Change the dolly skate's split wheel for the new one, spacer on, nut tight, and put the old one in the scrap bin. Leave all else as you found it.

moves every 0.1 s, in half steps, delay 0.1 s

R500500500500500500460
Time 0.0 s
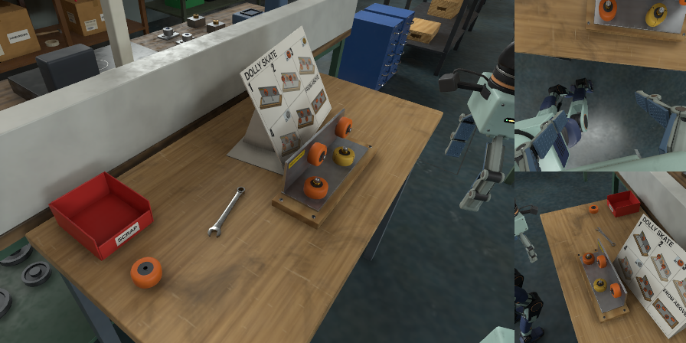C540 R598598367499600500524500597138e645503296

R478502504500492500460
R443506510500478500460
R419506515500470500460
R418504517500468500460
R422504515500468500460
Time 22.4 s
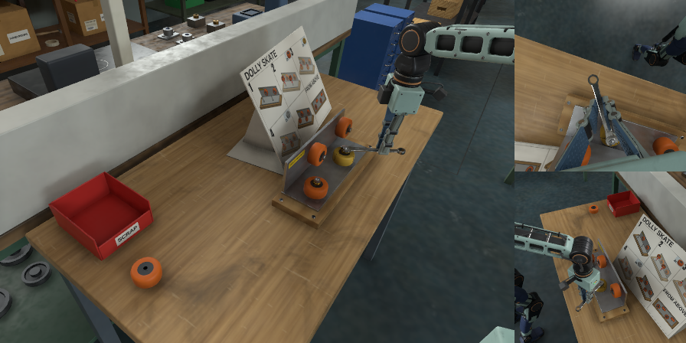C540 R593630437501600500501500400012e630544359

R499500512502486501500
R500500507501490498500
R499500502501496498500
hold
hold
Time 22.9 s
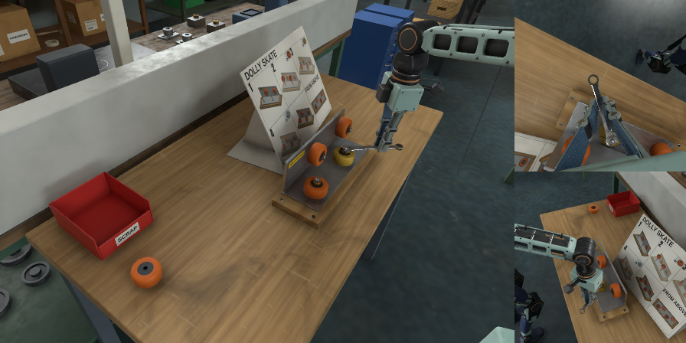C540 R593630439501600501509501400012e629545360

R505500503
R511500505
R520500506
R523492509500500500500
R520460509500496500500
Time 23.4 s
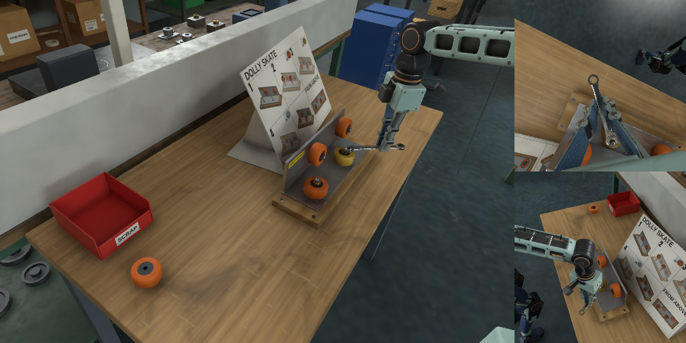C540 R596630440501600500509500400012e630546360

R511428502500492500500
R485426475500488500500
R462444450500484500500
R451456437501482498500
R447458435498480499500
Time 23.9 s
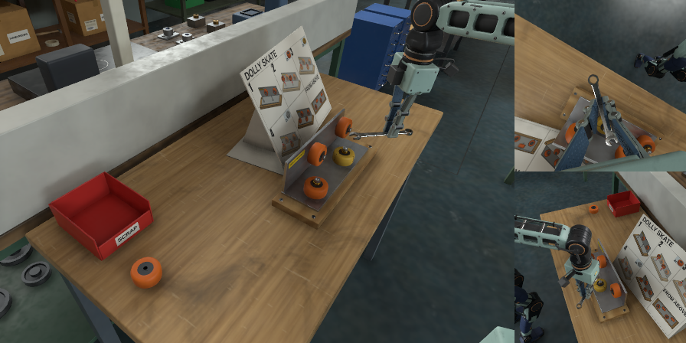C540 R593615434501600501520501402012e631535353

R436472437497476501500
R419486438497472501500
R409494438497472501500
R405494438499472502500
R406494439499472502500
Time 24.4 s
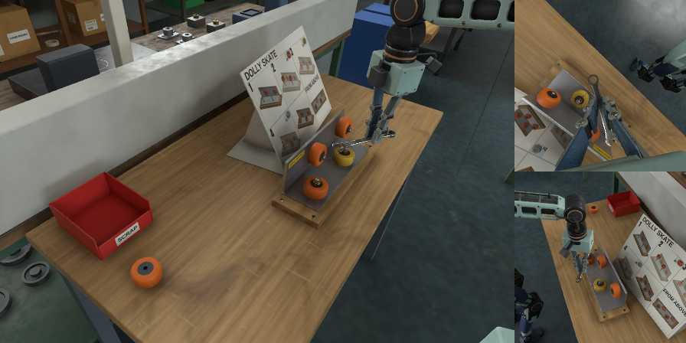C540 R573609417502600501543500410012e626527349

R409494441499470502500
R408496443499470502500
R407496442499472502500
R402500455500472500500
R403504473500472500500
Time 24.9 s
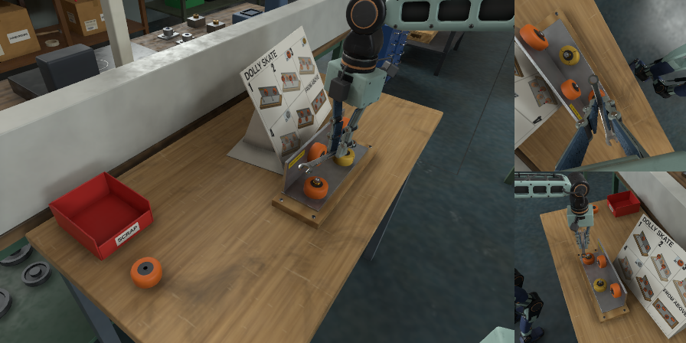C540 R548608400501600501566500425012e615526350

R401506481499472502500
R404504481499472502500
R404504481502472501500
R402508484502474501500
R407528498500476500500
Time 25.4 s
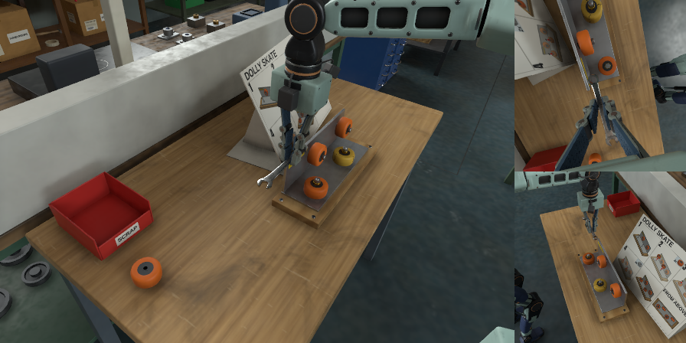C540 R521609395501600501583500444012e596533355

R413548511500478500500
R414560519501478503500
R420560518501480503500
R447564515502488501500
R472570510
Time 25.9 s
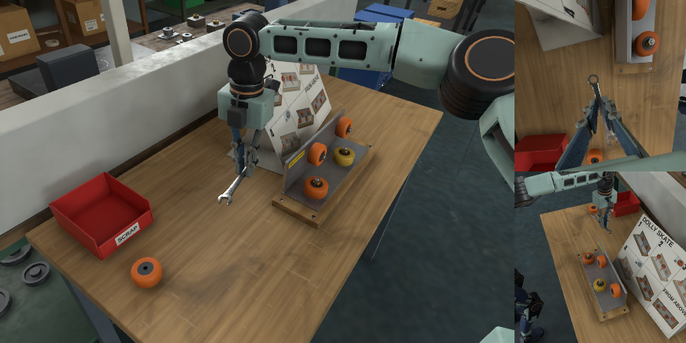C540 R498623397501600500593499462012e574551358

R486568510502498504500
R489568509
R492572504
R498568499
R501548498
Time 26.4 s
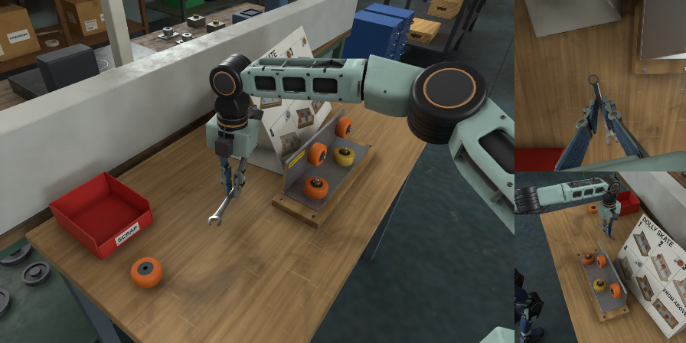C540 R494643399500600501593500464012e572560360

R502524501
R500510500500500500500
R500506500
hold
R500502500
